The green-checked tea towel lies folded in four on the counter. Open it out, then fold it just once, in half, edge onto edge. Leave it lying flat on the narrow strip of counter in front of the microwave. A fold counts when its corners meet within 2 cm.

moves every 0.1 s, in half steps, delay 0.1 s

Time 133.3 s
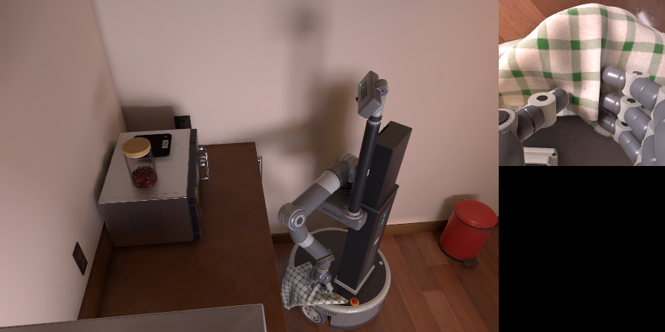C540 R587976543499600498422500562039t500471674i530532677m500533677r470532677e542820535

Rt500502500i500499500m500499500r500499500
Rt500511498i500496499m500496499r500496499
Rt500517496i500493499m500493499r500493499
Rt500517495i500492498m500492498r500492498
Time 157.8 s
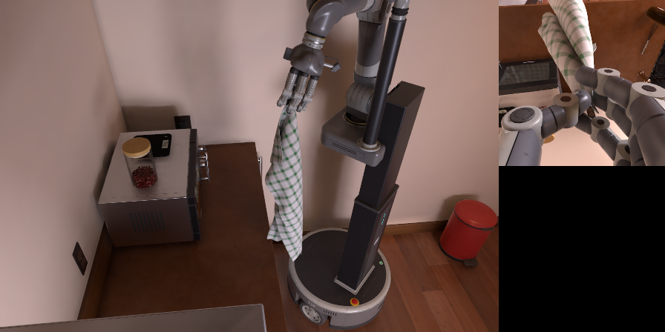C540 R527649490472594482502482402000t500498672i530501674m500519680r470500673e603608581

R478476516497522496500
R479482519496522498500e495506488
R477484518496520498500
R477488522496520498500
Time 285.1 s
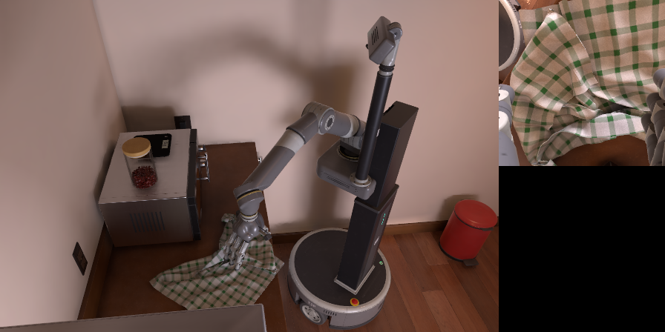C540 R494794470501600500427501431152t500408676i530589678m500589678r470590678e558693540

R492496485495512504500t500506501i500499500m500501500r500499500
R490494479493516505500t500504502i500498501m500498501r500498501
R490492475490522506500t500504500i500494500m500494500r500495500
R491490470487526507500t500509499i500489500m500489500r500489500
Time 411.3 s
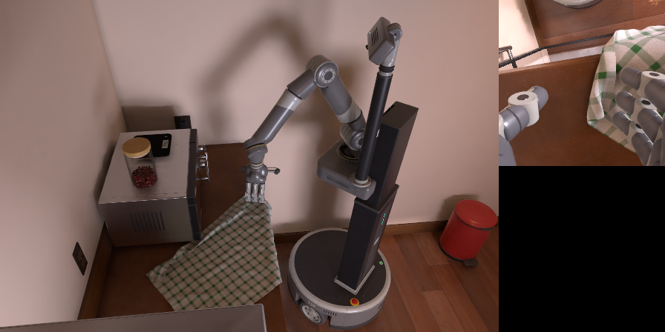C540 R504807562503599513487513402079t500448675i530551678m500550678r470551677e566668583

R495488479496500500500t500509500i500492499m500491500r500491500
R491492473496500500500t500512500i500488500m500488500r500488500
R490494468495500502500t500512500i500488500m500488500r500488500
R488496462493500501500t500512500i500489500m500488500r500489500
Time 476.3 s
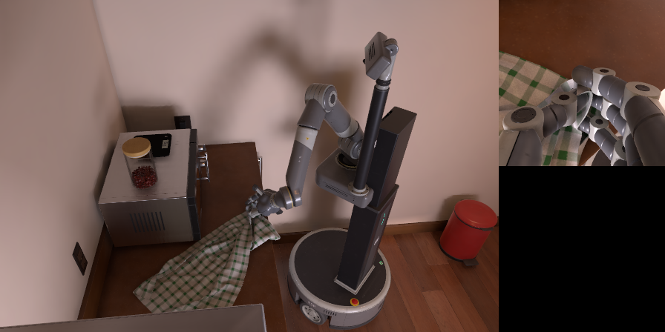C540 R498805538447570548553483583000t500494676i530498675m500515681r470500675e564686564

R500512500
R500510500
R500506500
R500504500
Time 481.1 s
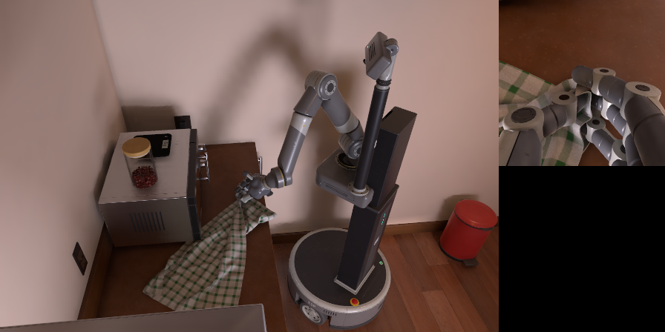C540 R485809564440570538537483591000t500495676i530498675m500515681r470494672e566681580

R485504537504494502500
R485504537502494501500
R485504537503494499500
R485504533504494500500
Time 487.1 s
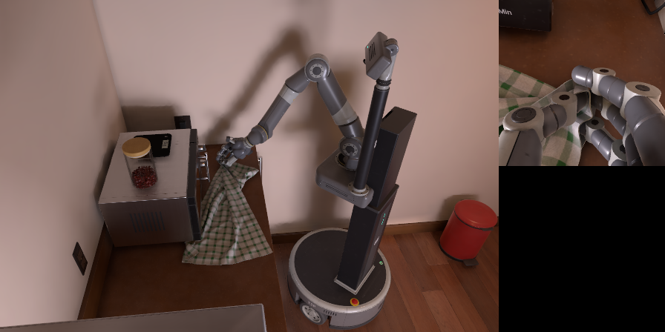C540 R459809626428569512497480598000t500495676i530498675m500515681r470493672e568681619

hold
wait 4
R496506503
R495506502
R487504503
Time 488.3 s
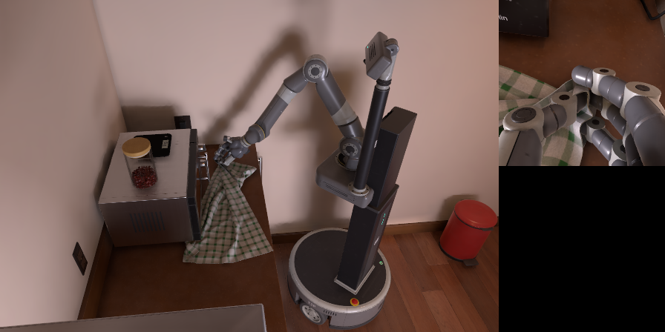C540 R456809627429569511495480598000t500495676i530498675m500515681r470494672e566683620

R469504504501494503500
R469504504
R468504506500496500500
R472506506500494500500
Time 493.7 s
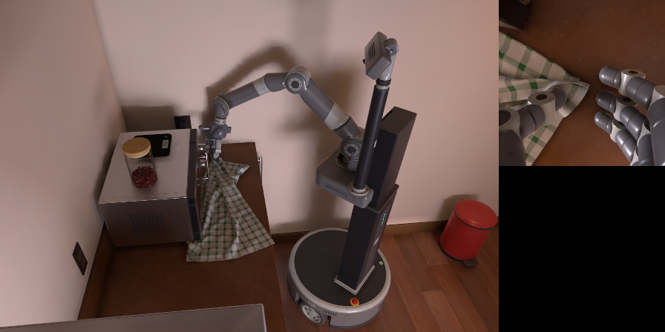C540 R447807639478596483474511596035t500470676i530528678m500528678r470528678e549698623

R517462493502500501500
R519460494502500501500
R520460492503500499500
R521464490504500500500t500501500
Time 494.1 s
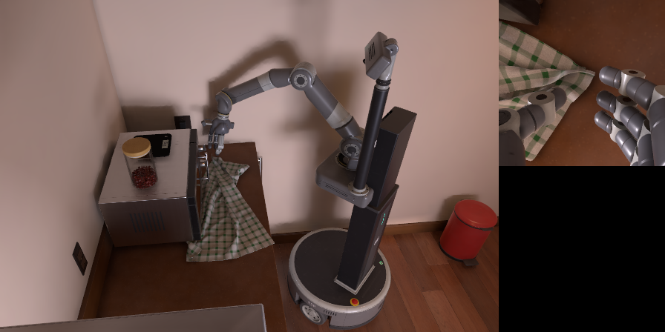C540 R451798638477596485474509596035t500470676i530528678m500528678r470528678e554692621

R525470486504500502500t500504499i500498500m500498500r500498500
R533470479501500503500t500503500i500497500m500497500r500497500
R542472466502500505500t500503500i500498500m500498500r500498500
R549472453502498505500t500502500i500497500m500497500r500497500
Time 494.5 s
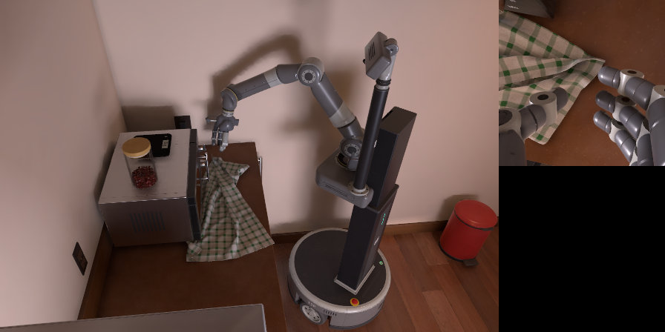C540 R457791634475596487474506596030t500472676i530526678m500526678r470526678e561685617

R554470440502498505500t500502500i500499500m500499500r500499500
R553470433503498508500t500505498i500497499m500497499r500497499
R550474429503498508500t500501500i500499500m500499500r500499500
R546480429503498508500t500503500i500498500m500498500r500498500
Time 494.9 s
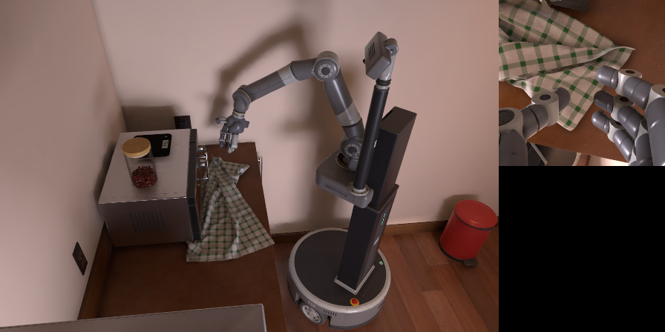C540 R469785620469594489473502596025t500475675i530524678m500524678r470524678e575675609

R538488430501500507500t500501501i500498501m500498501r500498501
R531492431501500507500t500501500i500499500m500499500r500499500
R523496429500498509500t500505498i500497499m500497499r500497499
R519498424502498510500t500500501i500499500m500499500r500499500
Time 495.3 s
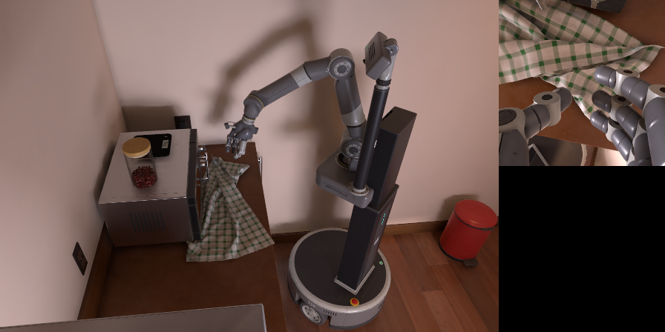C540 R476782604463592490472499596022t500476675i530522678m500522678r470522678e588670602

R516500421503500508500t500503500i500498500m500498500r500498500
R514500417503500508500t500500501r500498500
R513498414502500510500i500499500m500499500r500499500
R515496411502500510500t500504499i500498500m500498500r500498500
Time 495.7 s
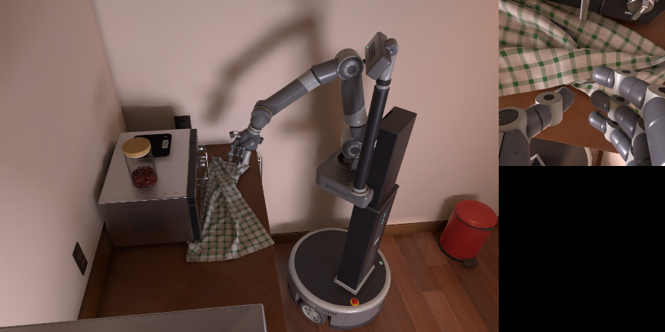C540 R479782586456590492472495596018t500478675i530520678m500520678r470520678e594668597

R516500407502500510500t500499500i500501500m500501500r500501500
R515502406502500510500t500503499i500499500m500499500r500498500
R514500408502500510500t500502500i500497500m500497500r500497500
R513498410500500509500t500503500i500496500m500496500r500496500
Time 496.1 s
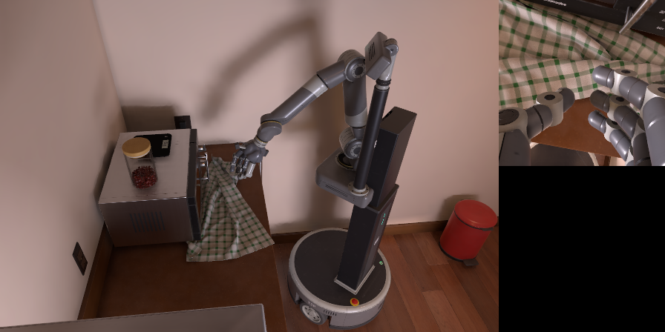C540 R483782566450586493473492596017t500480675i530520678m500520678r470520678e597667593

R512500416500500509500t500503501i500496500m500496500r500496500
R512504421502500510500t500503501i500496500m500496500r500496500
R511504422502502510500t500503500i500496500m500496500r500496500
R509502426500502509500i500499500m500499500r500499500
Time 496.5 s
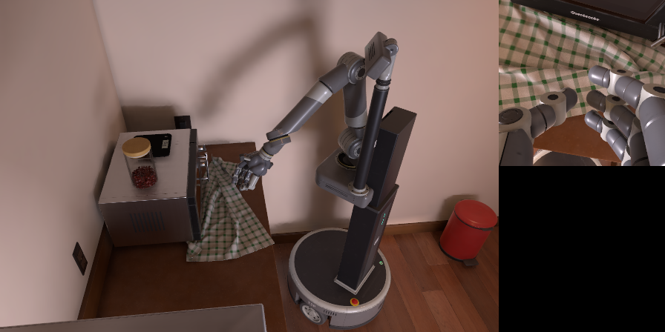C540 R485782547444582494473489596009t500483676i530515678m500515678r470515678e597668588

R505502429500500509500t500502500i500498500m500498500r500498500
R500504430500500509500t500503499
R496510428502500510500t500501500
R494514425502500510500t500503499i500498500m500498500r500498500
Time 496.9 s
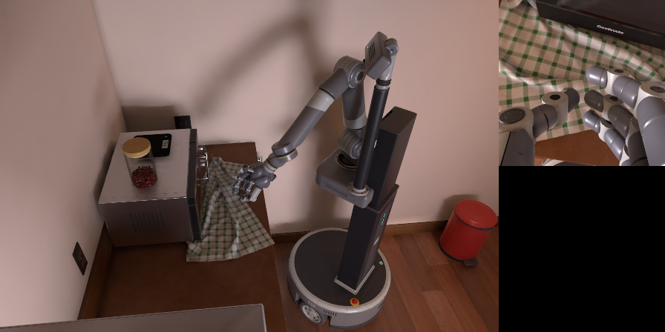C540 R485782531438579495475486596004t500485675i530513678m500513678r470513678e593669583

R491514421502500510500t500500501i500499500m500500501r500500501
R490514423502500510500m500500501r500501500
R489516425500498509500t500499501m500501500r500501500
R490516427501498507500i500501500
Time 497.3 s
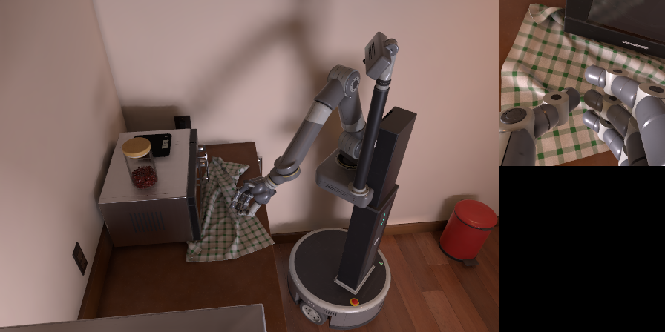C540 R483786514433574496476483596003t500486676i530512678m500513679r470513678e585673573

R491516435501500507500
R490514441501500507500
R490512450501500507500
R492508460501500507500
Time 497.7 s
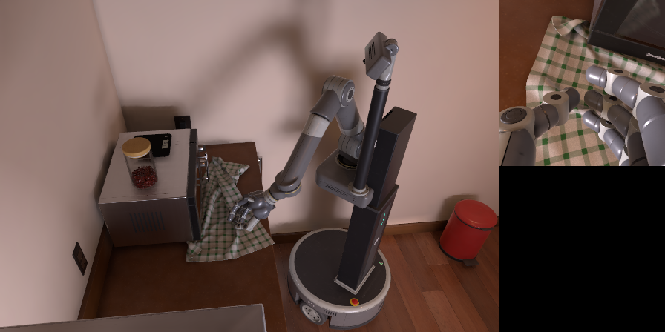C540 R481789500430571497477481595004t500486676i530513678m500513678r470513678e579679563

R494506472
R497504485
R498502495
hold
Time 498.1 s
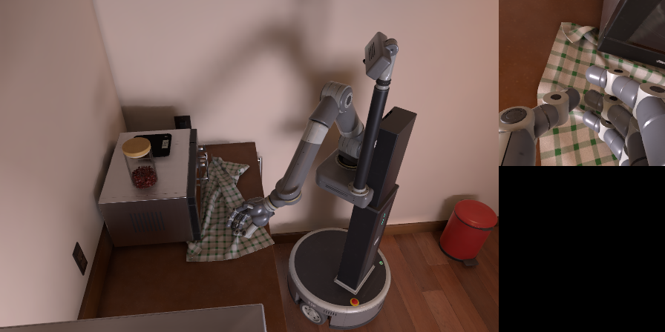C540 R479790494428569498478480595004t500486676i530513678m500513678r470513678e577682557

hold
R499500502
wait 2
R504500502502498501500t500497500i500503500m500503500r500503500
R508498502504494502500t500496500i500504500m500504500r500504500
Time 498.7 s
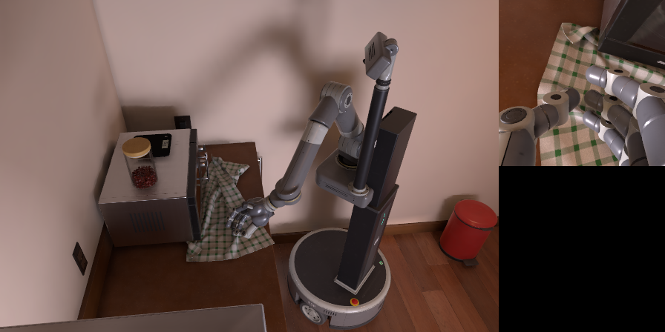C540 R479790494428569497477480595004t500486676i530513678m500513678r470513678e577682557

R513496505506490501500t500494500i500505500m500505500r500505500
R517496506508488502500t500496500i500503500m500503500r500503500
R520496506512484504500t500494500i500505500m500505500r500505500
R525496504514482503500t500496500
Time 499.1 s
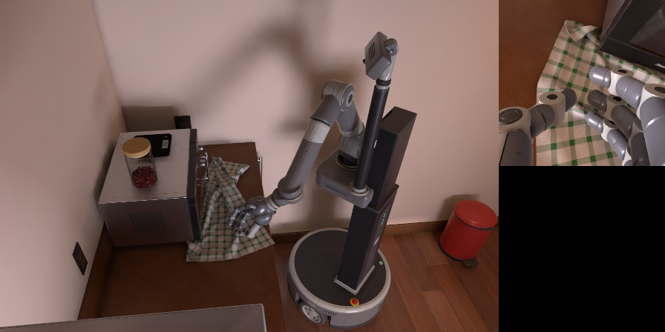C540 R482790495427568495471476593013t500481676i530517678m500517678r470517678e579681559

R529496506517478502500t500494500i500506500m500506500r500506500
R530494507518476505500t500497500i500503500m500503500r500503500
R535494507520476506500t500494500i500506500m500506500r500506500
R536496505522476505500t500496500i500503500m500503500r500503500
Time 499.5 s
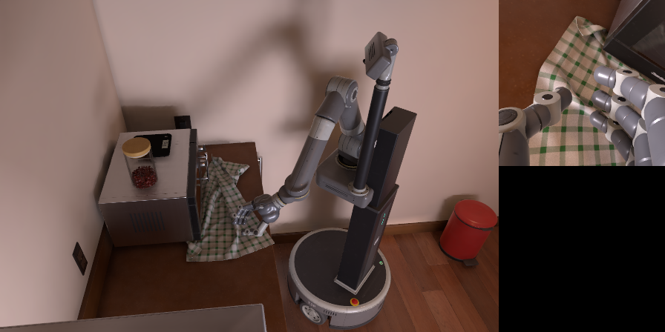C540 R487789496426567492458464583024t500476676i530523678m500523678r470522678e583678561

R536496505522474505500t500493500i500506500m500506500r500507500
R535496507521474507500t500496500i500503500m500503500r500503500
R537498508523476507500t500493500i500507500m500507500r500507500
R535500507524478506500t500497500i500503500m500503500r500503500
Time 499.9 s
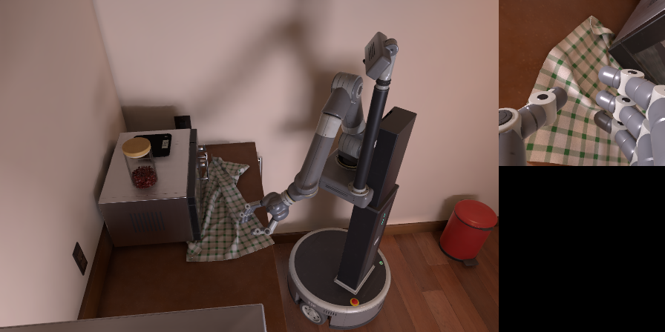C540 R495787496425565488445449566034t500470676i530528678m500528678r470528678e588675564

R530500507522478505500t500493500i500507500m500507500r500507500
R529500506520480506500t500497500i500503500m500503500r500503500
R528502508521482507500t500494500i500506500m500506500r500506500
R528508508522482505500t500497500i500503500m500503500r500503500
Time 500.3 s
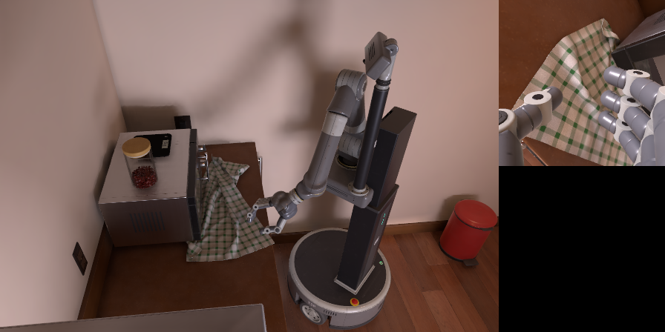C540 R502787497424564486438436546046t500464676i530534678m500534678r470534678e591673566

R528518510524480506500t500494500i500505500m500505500r500505500
R529526513524480506500t500497500i500503500m500503500r500503500
R532532512524480506500t500495500i500505500m500505500r500505500
R534536508524480506500i500503500m500503500r500503500
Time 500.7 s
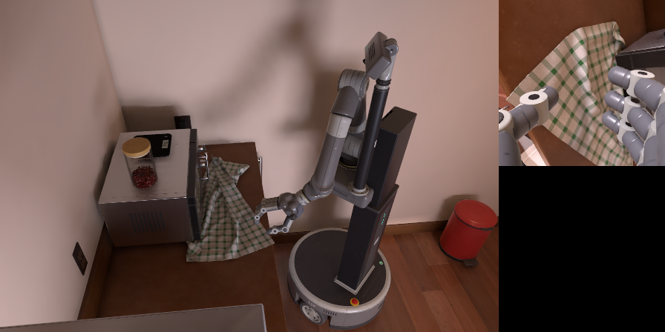C540 R508790499424563486436428526054t500460676i530538678m500538678r470538678e593673565

R532538508524480506500t500495500i500505500m500505500r500505500
R529540508522482505500i500503500m500503500r500503500
R527542509521486504500t500495500i500505500m500505500r500505500
R523540507516488504500r500503500
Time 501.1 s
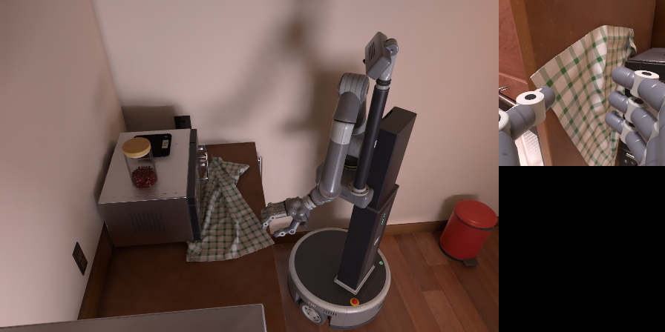C540 R515798500423562486437422502062t500456676i530542678m500542678r470542678e592675561

R516538504512490502500t500495500i500505500m500505500r500505500
R510534503506494501500r500503500
R500532500502498501500
R494530499
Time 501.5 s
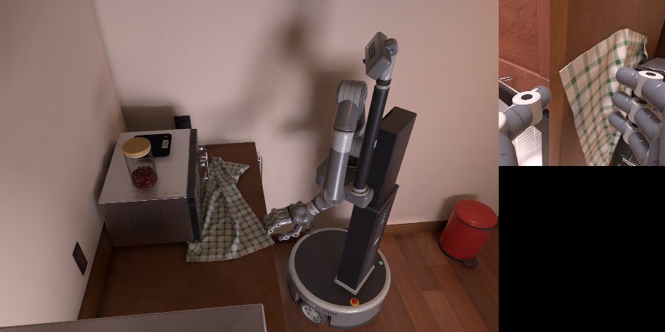C540 R520808501423562486439422488072t500451676i530547678m500547678r470547678e590678555

R485530499
R480532499
R479530498
R480526499
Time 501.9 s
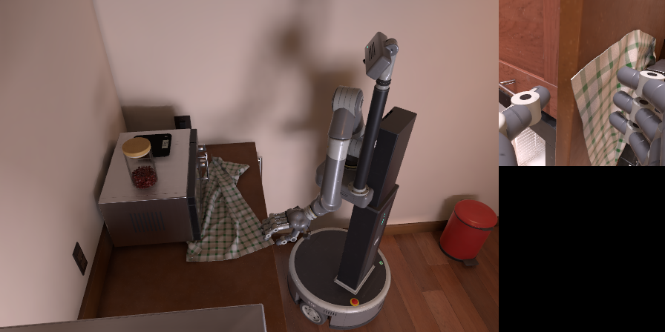C540 R517815501423562486439421488074t500450676i530548678m500548678r470547678e585683549

R485520499
R491512500
R496506500
hold
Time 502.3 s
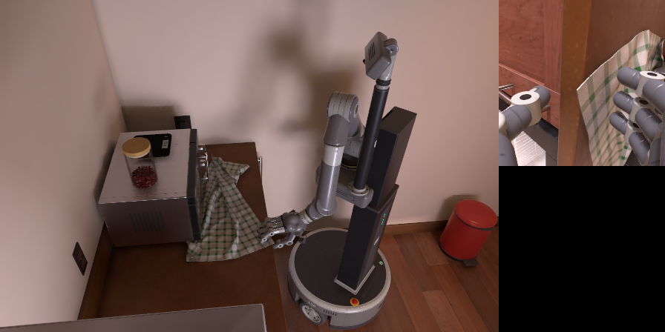C540 R513819501423562486439421488074t500450676i530548678m500548678r470547678e581686546

hold
hold
R502502501
R500506500
R500508500
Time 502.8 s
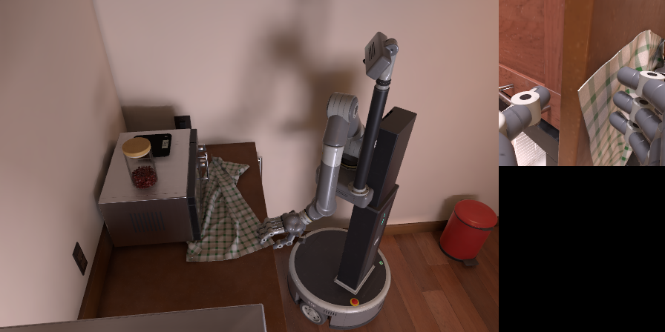C540 R513820501423562486439421488074t500450676i530548678m500548678r470547678e581687546

R500506500
R500506500
hold
R499504502
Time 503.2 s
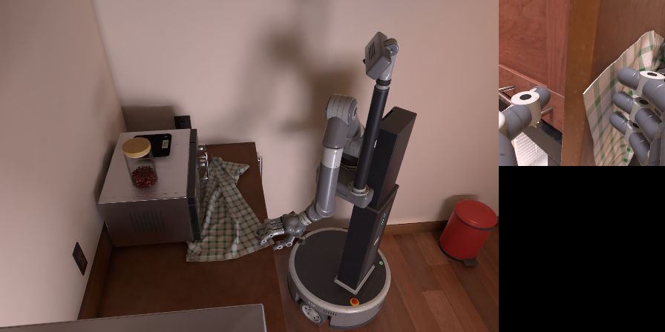C540 R513821501423562486439421488074t500450676i530548678m500548678r470547678e580688545

R501504503
R501504503
R500504500
R500504500
